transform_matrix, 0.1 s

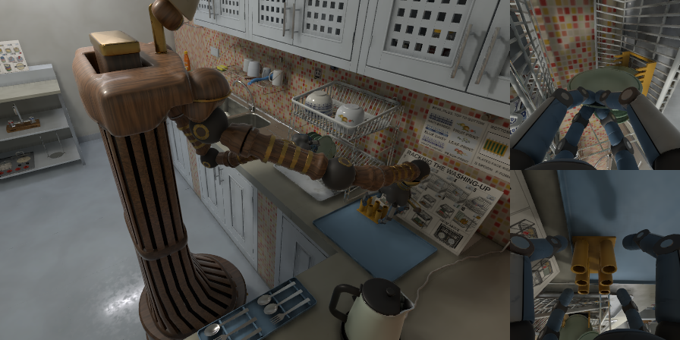R 792 -475 66, -2 38 -92, -74 61 27, 121, tips 0 -70 179, 70 0 179, 0 71 179, -70 0 178. L 719 -79 225, 94 16 -30, -12 -67 -73, 6, tips 0 13 178, 11 0 178, -1 -13 178, -11 -1 178. Base. Camera -269 -1111 980, 44 72 -54, 85 -52 0
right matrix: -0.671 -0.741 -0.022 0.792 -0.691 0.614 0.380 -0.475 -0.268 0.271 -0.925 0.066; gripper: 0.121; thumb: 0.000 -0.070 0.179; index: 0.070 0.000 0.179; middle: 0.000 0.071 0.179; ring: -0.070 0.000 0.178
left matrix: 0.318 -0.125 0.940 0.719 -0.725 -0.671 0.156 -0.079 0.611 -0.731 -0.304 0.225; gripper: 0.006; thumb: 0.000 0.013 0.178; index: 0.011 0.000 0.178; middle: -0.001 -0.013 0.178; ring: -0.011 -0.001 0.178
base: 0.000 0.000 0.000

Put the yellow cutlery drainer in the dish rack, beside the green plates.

right matrix: -0.670 -0.742 -0.019 0.792 -0.692 0.616 0.377 -0.476 -0.268 0.266 -0.926 0.054; gripper: 0.120; thumb: 0.000 -0.068 0.179; index: 0.069 0.000 0.179; middle: 0.000 0.069 0.179; ring: -0.068 0.000 0.178
left matrix: 0.301 -0.145 0.942 0.756 -0.725 -0.677 0.127 -0.075 0.619 -0.722 -0.309 0.223; gripper: 0.000; thumb: -0.003 0.003 0.172; index: -0.003 -0.010 0.168; middle: 0.005 0.003 0.167; ring: 0.007 0.009 0.167
